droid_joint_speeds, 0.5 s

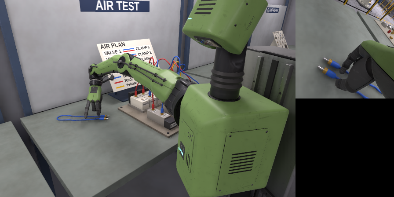R joints -62 113 35 95 45, 362 -606 879, 1 1 -100, 23 97 1, 0, tips 20 33 125, 21 61 125, 6 33 91, -18 144 97. Torso joints 571. Base. Camera 300 370 1361, -19 -90 -39, -98 20 0

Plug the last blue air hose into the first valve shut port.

[-0.01, -0.01, 0.05, -0.09, -0.01, 1.00, 0.000, 0.000, 0.000, 0.000, 0.000, 0.000, 0.000, 0.000, 0.000, 0.000, 0.000, 0.000, 0.000, 0.000, 0.000, 0.000]
